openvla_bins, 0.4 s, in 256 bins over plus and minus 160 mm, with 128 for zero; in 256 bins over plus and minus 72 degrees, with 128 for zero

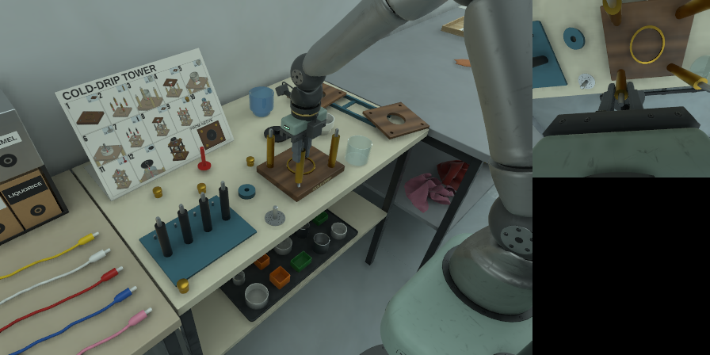R 88 -58 910, -1 75 66, 75 -43 50, 21. Base. Camera 690, 1 -75 -66

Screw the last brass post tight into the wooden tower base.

130 132 129 128 128 128 24 128 128 128
